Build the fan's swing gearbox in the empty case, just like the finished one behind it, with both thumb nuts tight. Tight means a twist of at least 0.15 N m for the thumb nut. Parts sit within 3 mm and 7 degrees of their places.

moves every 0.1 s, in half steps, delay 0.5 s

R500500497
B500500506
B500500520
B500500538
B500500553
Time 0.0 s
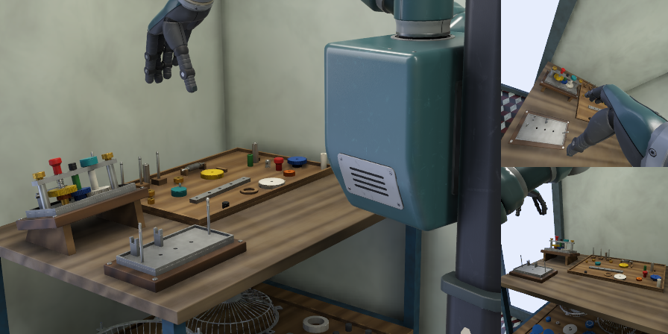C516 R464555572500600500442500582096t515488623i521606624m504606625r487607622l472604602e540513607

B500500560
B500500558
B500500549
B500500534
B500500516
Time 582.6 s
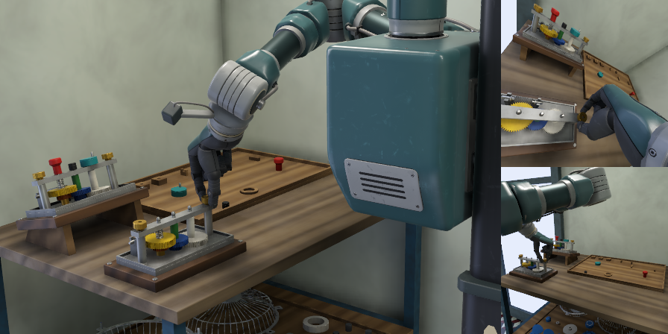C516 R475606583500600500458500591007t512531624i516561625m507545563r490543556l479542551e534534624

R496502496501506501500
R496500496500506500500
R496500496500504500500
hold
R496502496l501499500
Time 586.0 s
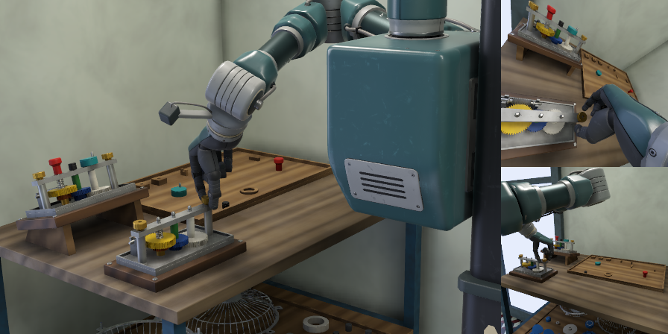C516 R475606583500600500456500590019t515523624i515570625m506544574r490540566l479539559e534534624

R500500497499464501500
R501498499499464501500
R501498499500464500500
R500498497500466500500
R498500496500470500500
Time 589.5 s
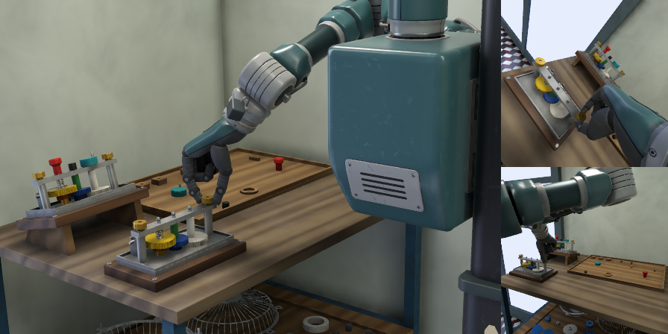C516 R475606584500600500405500532006t515531624i515561625m506544571r490540562l479539556e556534632

R500498497500516500500m500500497l500501498
R501498496501518501500
R500498494501518501500i503483494m500501498r500501499
R498500496500516500500t503516495i502486495l500501499
R500500497500512500500t505518494i503484494r500501499
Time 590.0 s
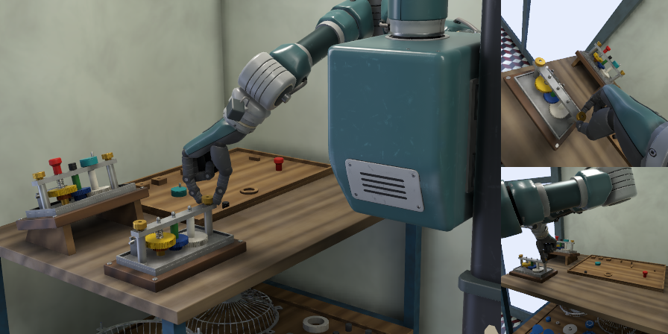C516 R475606584500600500405500532006t515532624i515561625m506544566r490541558l479540553e556534632

Rt505519494i503483494r499501499
hold
hold
R500500497500506500500
R500500497500514500500t506520494
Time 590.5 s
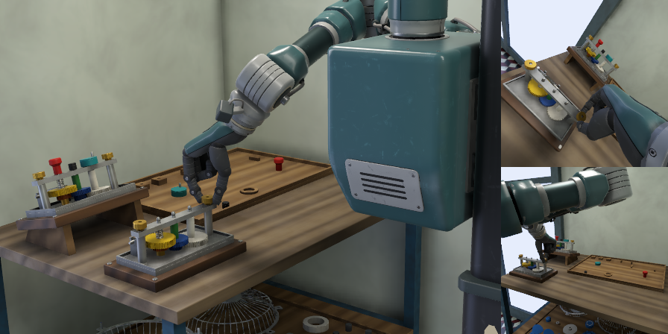C516 R476606584500600500412500547006t513532624i516561625m506545563r490542557l479541551e552534631

R500500497500518500500
R500500497500518500500
R498500496500518500500
R498500496500516500500
Rt508520493
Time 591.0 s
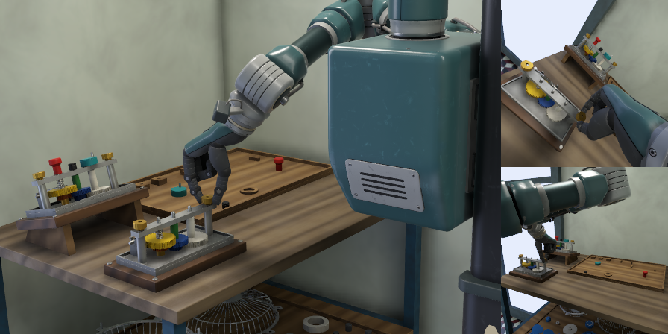C516 R476606584500600500414500550006t513532624i516561625m506545563r489543556l478542551e551534630

R498500496501504499500
Rt510520493
hold
R500500497
hold
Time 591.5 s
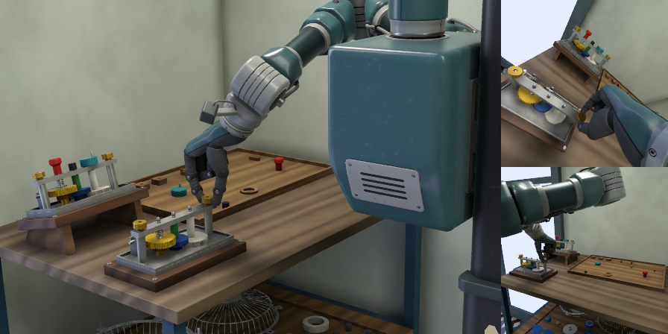C516 R476606584500600500423500563006t511532624i516561625m506545563r489543556l478542551e546534629

Rt511520493i502484494
hold
Rt510517494i502486495
Rt504507498i501494498
Rt499500500i501500500
Rt499499500i500501500
Rt500499500i500502500
Rt501498500i500502500
Rt502496500i500505500m500500501
Rt503494500i499506500m500499505r500499502l500499501
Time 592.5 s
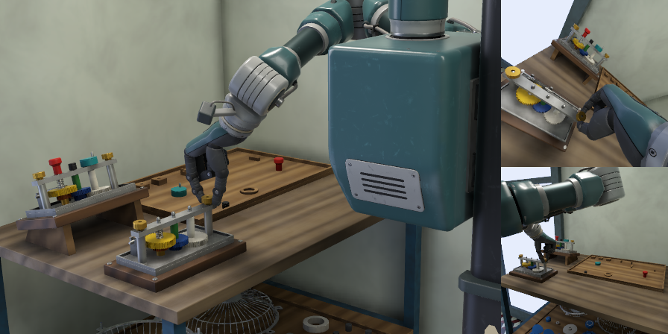C516 R476606584500600500424500565007t512532624i516561625m506545563r489543556l478542551e545534629

Rt503495500i499504500m500500506r500498506l501498505
Rt502498500i499502500m500500506r500499505l500498504
Rm500500503r500499503l500498506
Rt501500500m500500502r501498503
Rm500500502r501498504l500500504
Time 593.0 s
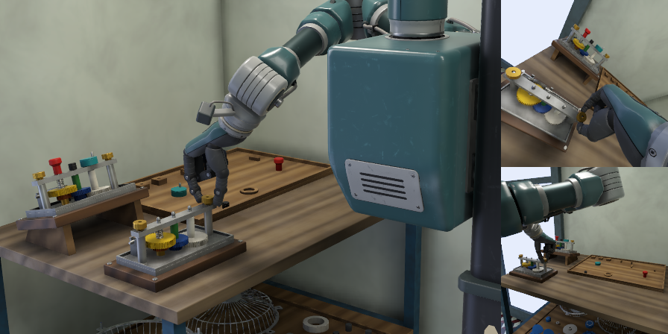C516 R475607583500600500424500565013t512527624i516565625m506545563r489543556l478542551e545534629

R500498497500492500500m500500502l501500502
R498498496500484500500m500500502l501500502
R501498496500476500500m500500502r500501502
R501500496500470500500
R500498497499468501500m500500502
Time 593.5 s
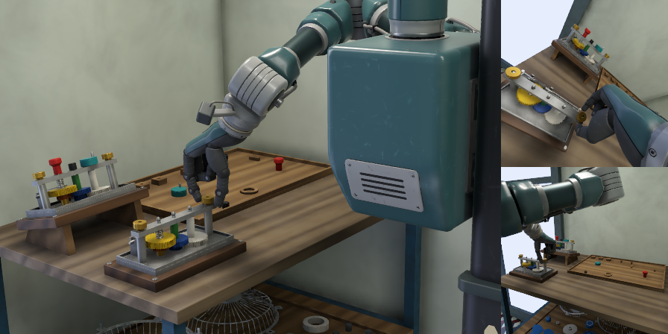C516 R476607584500600500424500565018t514524624i515569625m506545570r490540562l478539557e545534629

R500498497499468501500i500501500
R500500497500468500500m500499501
R500502497500470500500
R499500499500476500500
R499500499500486500500
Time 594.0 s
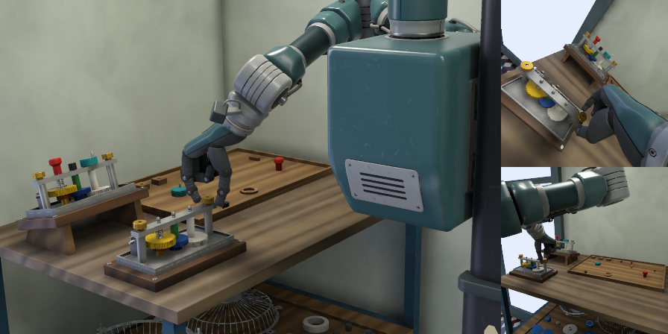C516 R475607583501600500412500548018t515524624i515569625m506544573r491540566l479539560e550534630

R500500497500496500500
R500500497500506500500
R500498497
hold
hold
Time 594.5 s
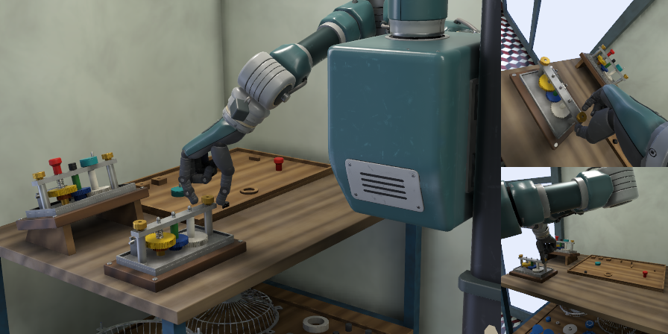C516 R475606583500600500403500524018t515524624i515570625m507544574r490540566l479539560e557535632

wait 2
Rt500504500i500497500
R501500496
Rt500504500i500497500
Rt500504500i500497500
Ri500497500
Rt500504500i500497500
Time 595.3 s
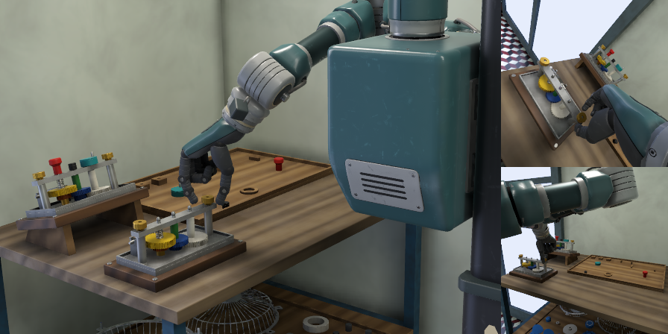C516 R475606583500600500403500526018t515524624i515570625m507544574r490540566l479539560e557535632

Rt500499500i500496500
Rt500498500
Ri500496500
Ri500496500
Rt500503500i500499500
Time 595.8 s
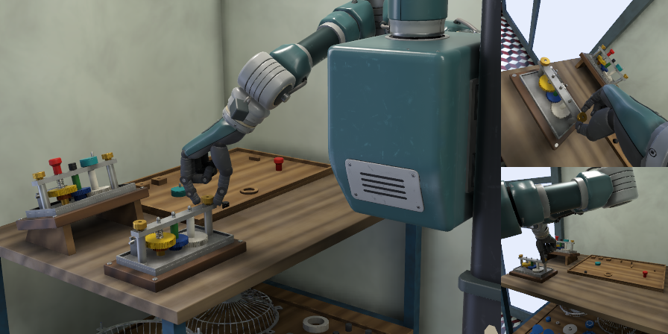C516 R475607583500600500403500526010t515529624i516565625m507543574r490540566l479539560e557535632

Rt501510498i501492498m500500499r500500498l500500498
Rt502518495i503485494m500500497r500500497l500500497
Rt502520494i503481493
Rt502519494i503483493m500500497r500500497l501500497
Rm500500497r500500497
Rm500500497l501501498
Rm500500497r499500497l500500498
Ri502484494m500500497r499500497l500500498
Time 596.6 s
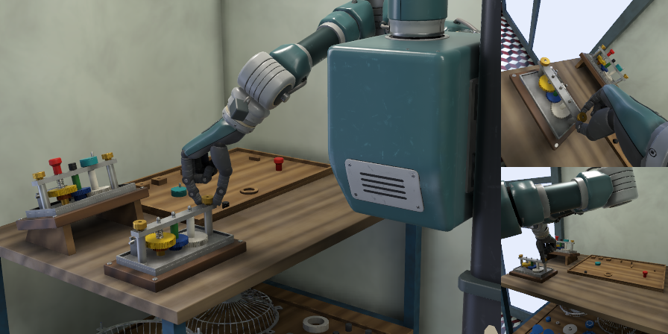C516 R475606583500600500403500526004t515532624i516559625m507544573r491540565l479539558e557535632

Rt503518494m499500497l500500498
R500500497m499500497r500501498l500501498
Rm500500497r500501498
Rt504519493i503483493m500500497
Rm500501498r500501499l500501499
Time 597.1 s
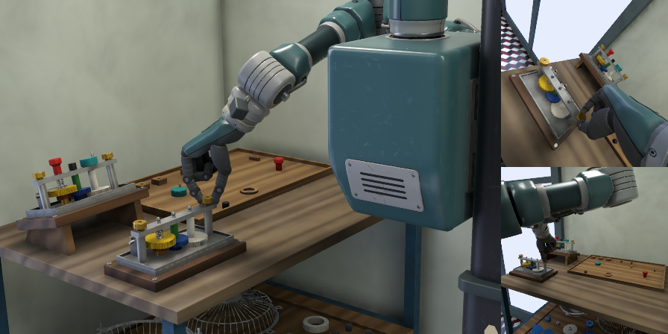C516 R475606583500600500403500526002t513534624i517557624m507544568r491540561l479540555e557535632

Rt503514496i502487496m500501500
Rt502505499i501497499m500500503r500500502l501500502
Rt501499500i500501500m500499504r500499503l501499502
Rt501498500i500502500l500499502
Rt501498500i500503500
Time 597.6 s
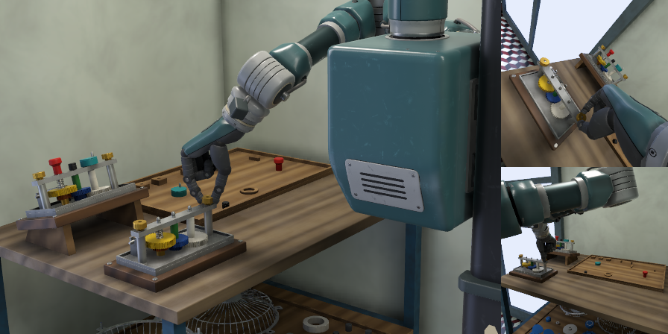C516 R475606583500600500403500526001t513534624i516557624m507544564r490541557l478540552e557535632

Rt501498500i500503500
Rt501494500i499506500m500500501r500500501l500500501
Rt502491500i499508500m500500504r500500503l501499503
Rt502493500m499500505r500500505l501499504
Rt501497500i499505500m499500505l500499504
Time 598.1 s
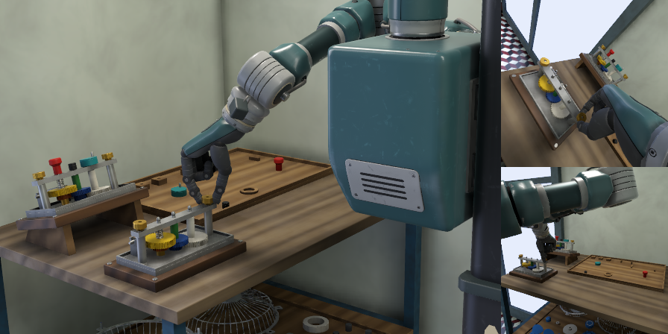C516 R475606583501600500403501526005t513532624i516559625m507544567r490540560l479540554e557535632

Rm500500504r500500503l500500503
Rm500500502r500500502
hold
Rm500500501
hold
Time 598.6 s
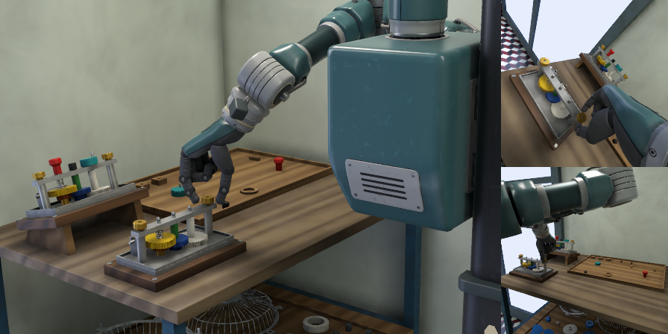C516 R475606583500600500403500526017t515524624i515568625m506544571r490540563l479539557e557535632

hold
R503502497t500504500i500496500
R504504496
hold
Rt500503500i500496500
Rt500503500
Ri500496500
Rt500503500i500496500
Rt500503500i500501500
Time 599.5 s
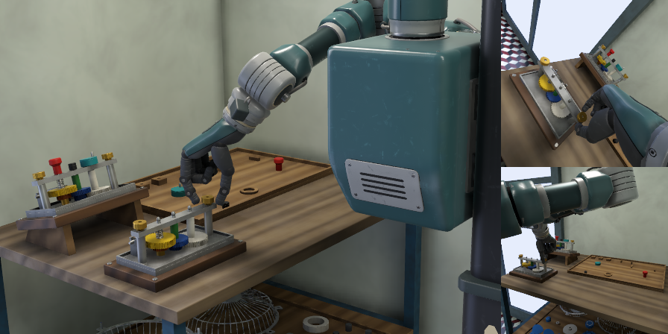C516 R475607583500600500403500526014t515526624i515567625m506543574r490540566l479539559e557535632

Rt501504499i501494498
Rt502516495i503483494m500500497r500500498l500501498
R501500496500502500500t503526490i505473489r500500497
R501502496500506500500t504533484i506468483m500500497l501500497
R500502494500510500500m500500497r500500497l501501498
R501504493500514500500t506533484i507469483r500500497l501501498
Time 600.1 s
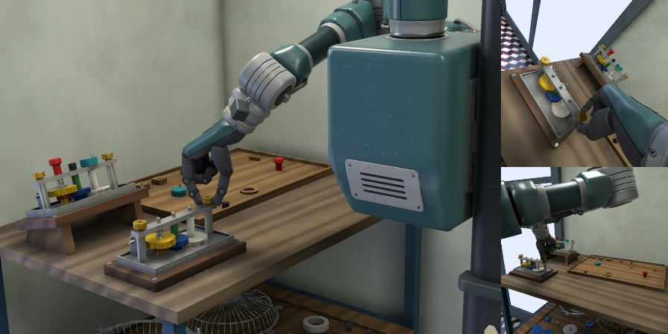C516 R475607583500600500403500526007t515531624i515563625m506544575r490540566l479539559e557535632

R500504494500518500500t507533484m500500497l500500498
R500502494501520499500t508533483i506468482m500500497r500500497l500500498
R501502496501520499500t509534483m499500497r500500497l500500498
R501504496500522500500i507467482m499500497l500501498
R500504497500522500500m500500497r499501498l500501498
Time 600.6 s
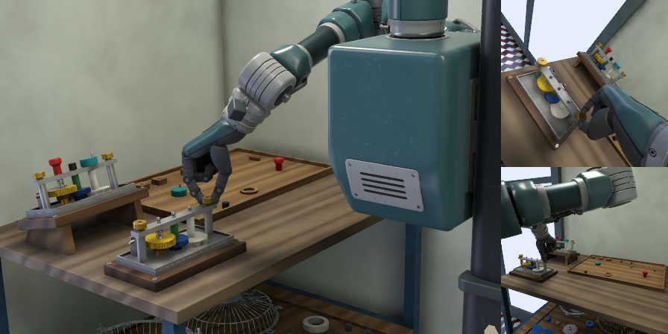C516 R475606583500600500405500531000t512536623i517557624m507544571r490540562l479540556e556535632

R500504497499522499500t511534483i506467481m500500497l500501498
R503504497499522499500t508509499i500494498m500499508r500500507l501498506
R503504497500520500500t511523493i503481491m499499506r500500505l501498505
R503506497501520499500t514535484i506469482m500500502r500501502l501499502
R503504497501522499500t514536482i507467480m500500497r500500497l501501498
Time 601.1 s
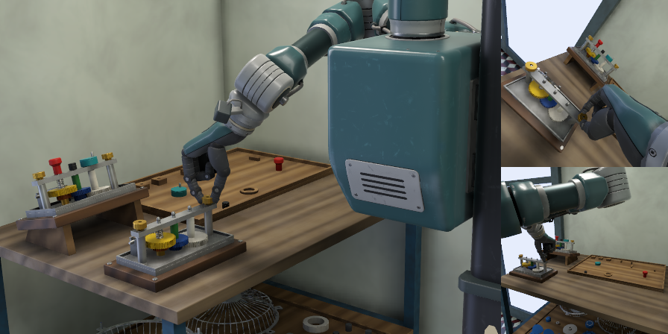C516 R475606583500600500413499549000t508536622i517556624m506544566r491540558l478541553e551535631

R504504498501522499500i507468481r500500497
R503506500500522500500t516535483m500500497r500500497l500501498
R504506501500520500500i506468481m500500497r500501497l500500498
R506506500501512499500t518533484m500500497l500500498
R509502492500504497500t519523488i505474483m500500497r500501498l500501498
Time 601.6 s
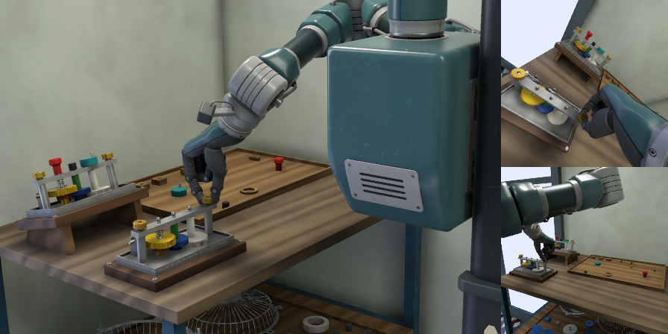C516 R475606582500600500424500564000t504538622i516556624m507543569r490541562l479540556e545536629

Rt517518491i505477485m500500498l500501498
R516500491t507507496i504479486m500500498r499501499
Rt506504498r499501499l500501499
Rt506502499
R507494501t506502500i503486491r500501499
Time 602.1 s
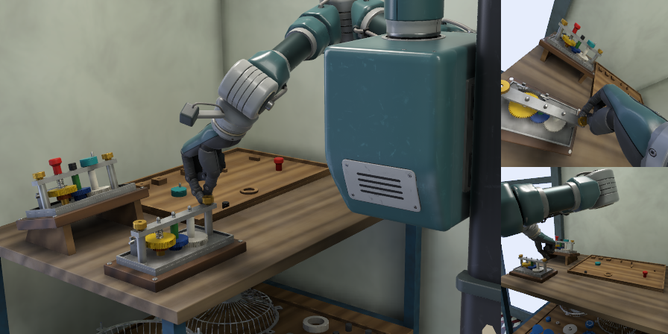C516 R473607584499600500435499576000t507558615i518546621m507545565r490541557l479540553e540536627

R501494508t504496504i501493496
R486494509t503490507i499506504
R482488508t502487508i498512507m500500499
R486482504t502488507i497514508
R496480499t503488506i498513507
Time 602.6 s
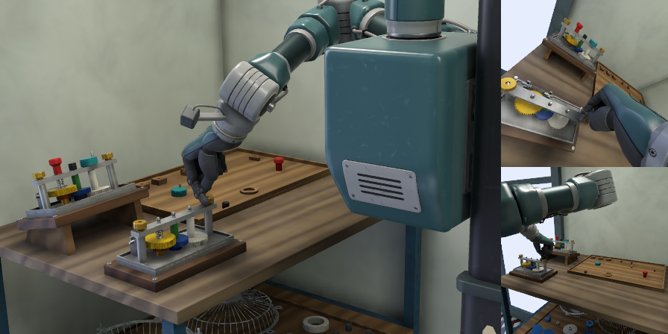C516 R474607582500600500435500576000t514565611i520536616m506546563r489543556l479542551e539537627

R500498497t503487506i498512506
hold
R500506497
Rt506494503i498509504
Rt506495503i498508504
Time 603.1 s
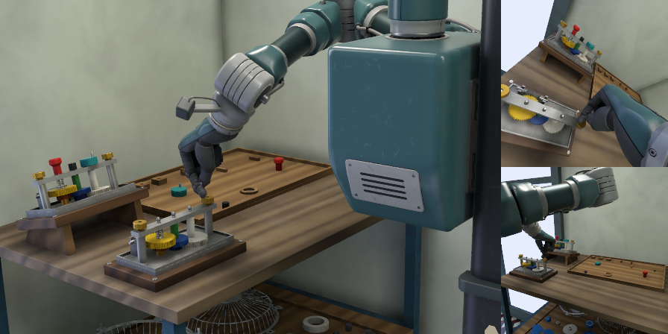C516 R473604584501600500435501576000t512559616i520537617m506546563r490543555l479542551e540535627

hold
R500498497t506490506i498512507m500498512r500497511l500497509
R500492497
R500488497t506490504
R501486499t507496502i499507502m500500504r500500502l500500501
R503488497t507499501i499503501m500500498r500500497l500500497
Rl501500497
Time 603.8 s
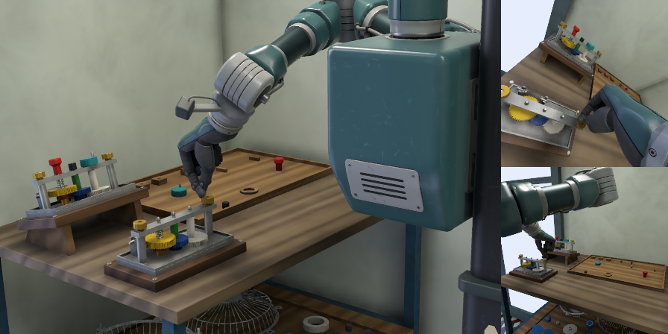C516 R473604584500600500435500576000t509553619i519539619m506546562r490543555l479542551e540535627

Ri499505502m500500497
Rt507498502m500500497r500500497l501501498
Ri499505502l500500498
Rm500500497r500500497l500500498
Rm500500497r500501498l500501498
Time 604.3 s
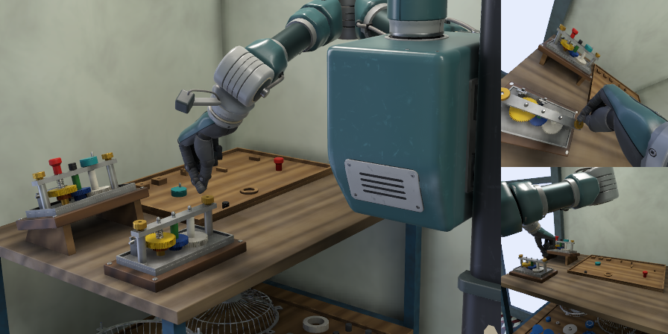C516 R473602584500600500435500576000t508551620i519541621m506544573r490540565l479539558e541534627

Ri499505502r500501498
R501500499l500501499
Rm500499498r500501499
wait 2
R502498494500492500500t507497502
R505498494500484500500t507490503i498511504m500499500r500500502l500500502
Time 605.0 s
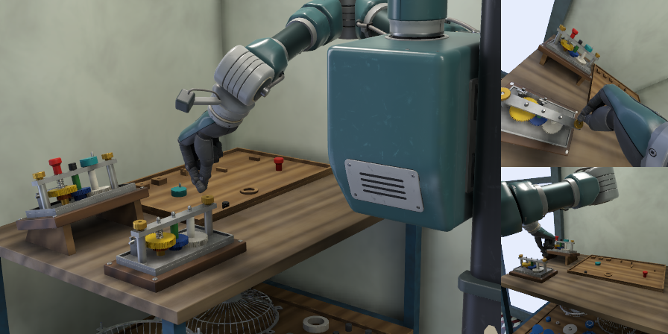C516 R473602584500600500435500576000t508552621i518542622m506546569r490541559l479541553e541534627

R505498494500478500500t507480504i497521505m500500502r500498503
R507498495500474500500t506474504i496527504m500498505r500497504l500499506
R507500495500472500500t506474504i497527504r500498504
R507502495500470500500t506483502m500499504
R505500497500474500500r500500502
R505498497500482500500r500501502
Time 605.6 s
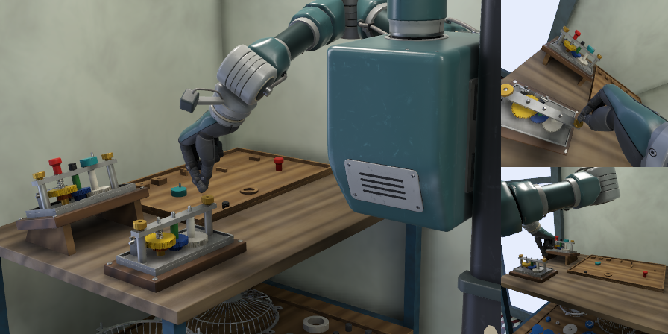C516 R473602583500600500430500572000t508551621i518542621m506545568r490542559l479541553e543534628

R503498497501490501500
Rl500499500
hold
hold
hold
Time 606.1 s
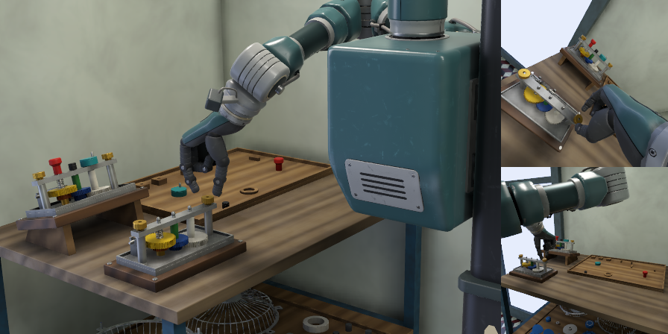C516 R475602583501600500415501552016t515525624i516569625m506544574r490539564l479540559e551535631

R501500496499496499500
R500504494499488499500
R500508497500480500500
R499510499500476500500
R499510499499476501500
R500510497499478501500
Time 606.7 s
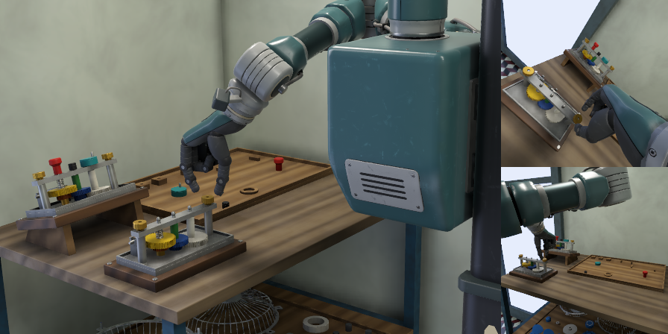C516 R475602583500600500412500548017t515524624i516569625m506544574r490540566l478539559e552535631

R500510497500482500500
R500510497500488500500
R500510497
R500506497500502500500
R500504497500506500500
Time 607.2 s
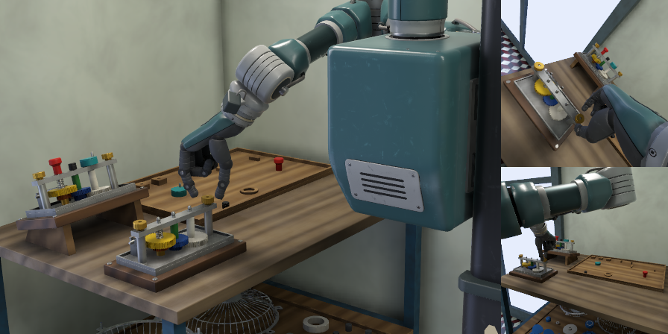C516 R475604583501600500405501532017t515524624i516569625m506544574r490540566l478539559e556537632

hold
hold
hold
hold
hold
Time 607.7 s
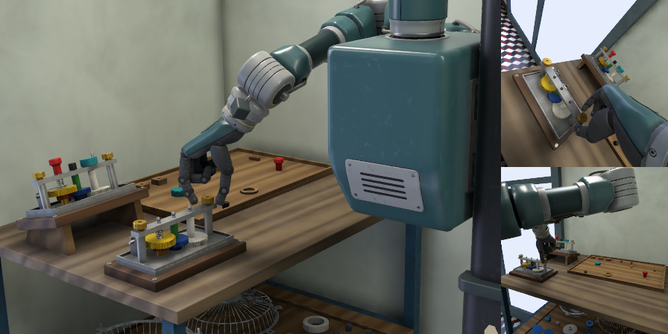C516 R475606583501600499403501524017t515524624i516569625m506544574r490540566l478539559e558539633

R501498499t500504500i499497500
Rt500505500i499496500
Rt500505500i500495500
Rt500505500i500495500
Rt500504500i501495500
Rt500499500i500495500
Ri501494500
Rt500505499i500496499
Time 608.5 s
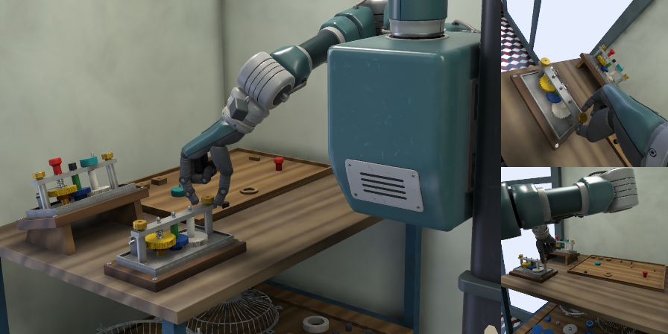C516 R475607583500600499403501525014t515527624i515567625m506544574r490540566l478539559e558539633

Rt501513497i502490497m500500498r500500498l501501498
Rt501518495i502487495m500500497r500500497
Rl501501497
Rm500500497r500500497
Rm500500497r500500497l500500498
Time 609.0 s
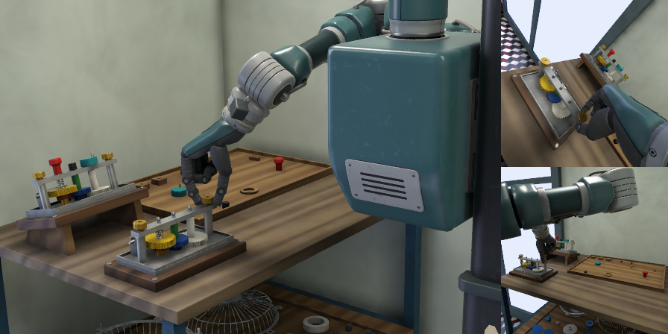C516 R475606583500600499403501525009t515528625i515562626m506544574r490540566l478539559e558539633

Rm500500497l500500498
Rt503514496m500500497r500500497l500500498
Rt504514496m500500497r500500497l501501498
Ri501489496m500500497l501501498
R501502496500508500500t504514496m500500497r500501498l500501498e494494498
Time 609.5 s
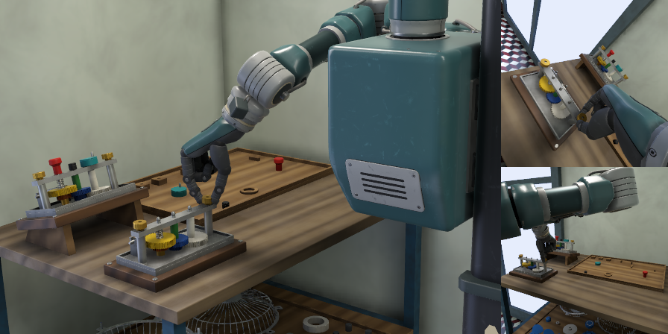C516 R475606583500600499403500525002t514533624i516557625m506544571r490540563l479540557e558539633

R503502497500516500500m500500497r500501498l500501498
R503502497501520499500m500500497
R500500497503518500500r500501499l500501498
R501500499501512501500
hold
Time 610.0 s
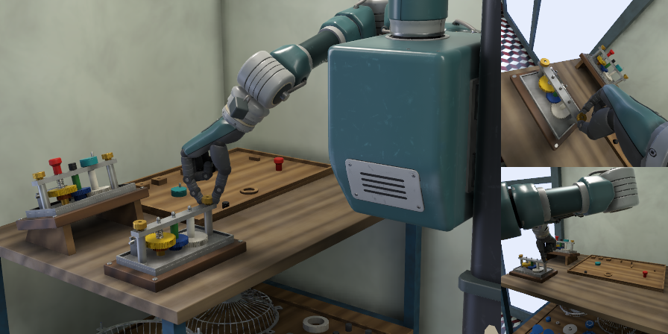C516 R475606583500600499403501525002t512534624i516557625m507545567r490540559l478541554e558539633

Rt506514496r499501499
hold
hold
R501500499501508499500
R501500499501518499500
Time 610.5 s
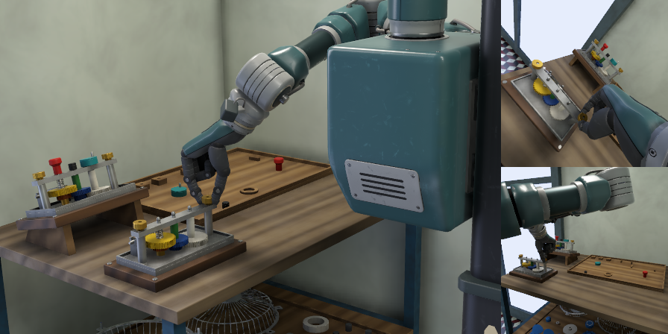C516 R475606583500600500408500539001t511534623i516557625m507545563r490542557l478542551e554538632

R501500499500520500500
R501500499500520500500i502487495r500501500
Rt502513496
Rt501513496
Rm499501500
hold
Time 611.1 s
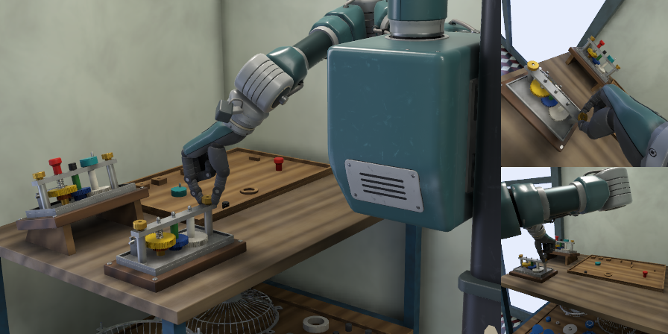C516 R475606583500600500411500546001t512535624i516558625m507544563r489542556l478542550e552538632

R500500497
Rt501513496
R501500499
hold
hold
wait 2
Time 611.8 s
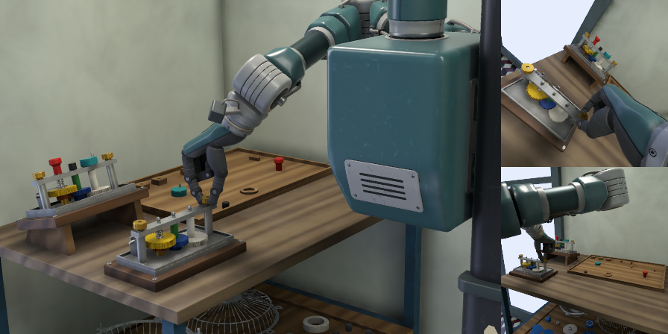C516 R475606582500600499415500552001t515535624i516558625m506545563r490543556l478542550e550538631

hold
Rt497503498i501494498l500500501
Rt499499500i500501500
Rt500496501i500503501
Rt499494502i499505501m500500501r500499501
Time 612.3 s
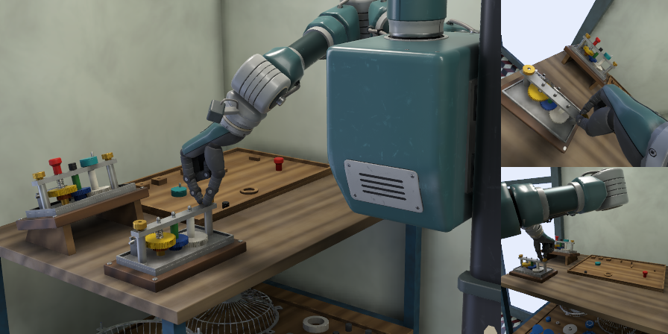C516 R474606582500600499415500552000t520541623i516555624m506545563r490543556l478542550e549538631

Rt498493502i499505501m500499502l500499500
Rt498494501i499504500r500499502l501499501
Rt495486501i498512500m500499505r500499505l501498504
Rt494484501i498515501m500500506r500499505l501498505
Ri498515500m500500506r500499506l501498505
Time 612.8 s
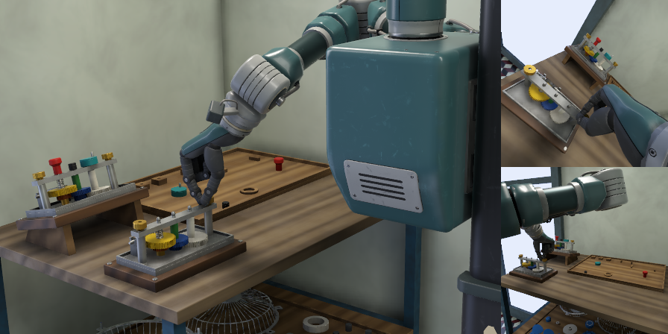C516 R475606582500600499415500552000t521543622i517555624m506545563r490543556l478542551e549538631

Rt498495500i500505500m500499505r500499505l500499504
Rt499500500i500499500m500499504l500500503
Ri501496501
R500498497500498500500r500500501
R501498501500490500500i500498500
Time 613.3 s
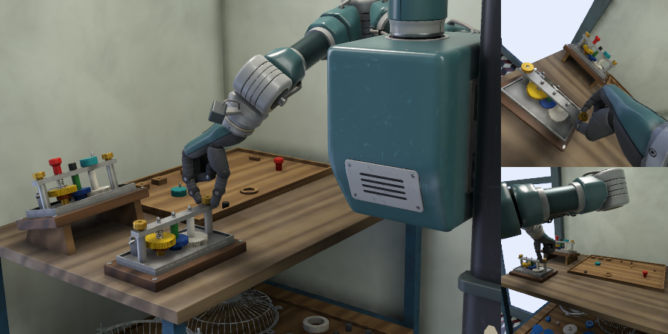C516 R475607583500600499415501552013t517528624i515567625m506544568r490542560l479540555e550538631

R504500504500480500500
R504500501500476500500
R501498499500480500500
R499498499500488500500
hold
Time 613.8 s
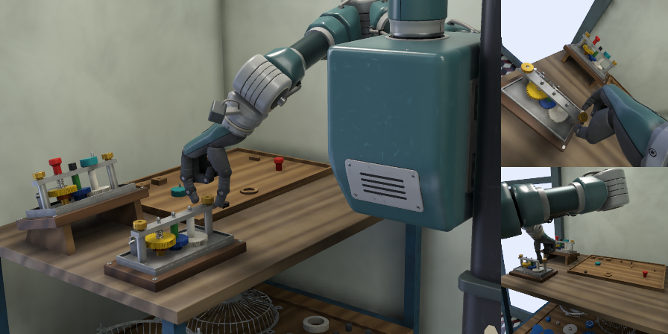C516 R475606582500600499414501552019t515523624i515571626m506543574r490541565l479539559e550538631

R500500497
hold
hold
hold
hold
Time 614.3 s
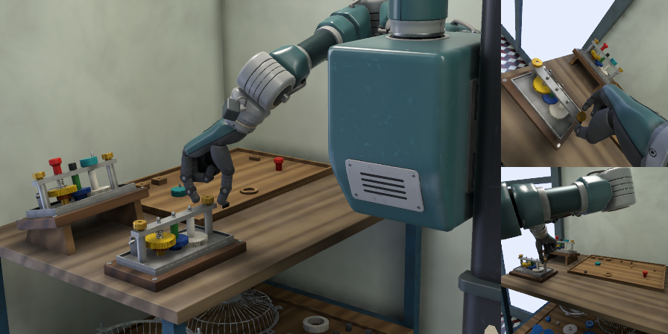C516 R476606583501600499407501537019t515523624i515570625m506543574r490541566l479539559e555538632

R498500496
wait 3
Rt500503500i500496500
Rt500504500i500495500
R498500496t500504500
Rt500504500i500495500
Rt500504500i500495500
Rt500504500i500495500
Rt500499500i501495500
